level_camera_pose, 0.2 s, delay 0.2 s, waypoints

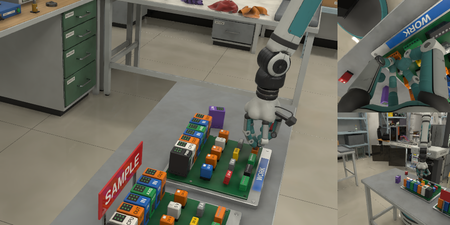R 309 639 1099, 0 100 0, -95 0 33, 1, tips 0 -7 146, 26 -9 109, 6 6 146, -8 5 147, -25 -8 108. Base. Camera 685, 4 46 89, 100 -8 0
R577660525500600500405500533001t500500500i500500500m500500500r500500500l500500500 B500500500

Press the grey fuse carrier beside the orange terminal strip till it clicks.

R569656528500600500405500533000t500499501m498500500r501500500l500500501
